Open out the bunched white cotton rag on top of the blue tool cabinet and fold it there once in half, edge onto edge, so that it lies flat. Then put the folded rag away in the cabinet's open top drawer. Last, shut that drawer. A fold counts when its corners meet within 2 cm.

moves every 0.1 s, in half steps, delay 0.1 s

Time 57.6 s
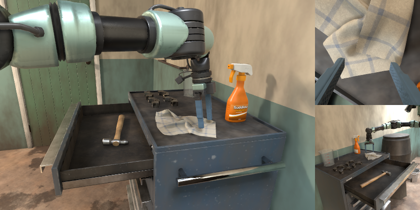C518 R543569414515599493555497583075e512499346

R478458489506516511500
R471464486507522516473
R469466486509524516500
R470470484509522516500
R480482490504514510500
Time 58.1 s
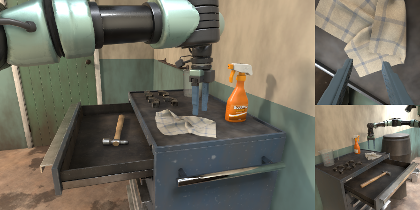C518 R537559410503600499569499572048e515495340

hold
hold
R500500500
R501504498500498500473
R501520498502484501500
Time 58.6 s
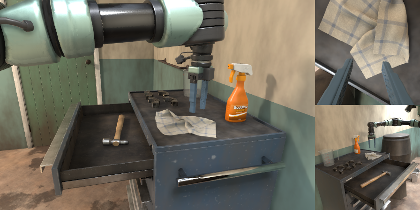C518 R535558410500600500572500570048e516494337

R501538496500470500460
R502548494500468500469
R502550494503474499500
R501550496503486497500
R500548500503496497500
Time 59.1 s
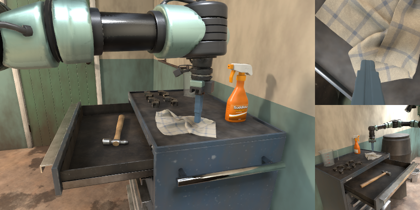C518 R535569408500600501554499584000e517499335

R499540502
R502526501
R504512506
R508506512500500500516
R510506517
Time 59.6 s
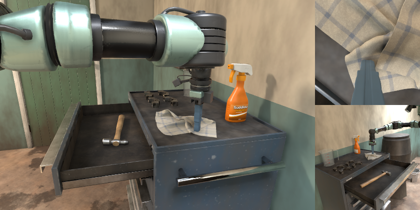C518 R536576409501600502553498585000e517503335

R510506517500500500532
R507506514
R507506514500500500521
R509506516
R509506514500500500518
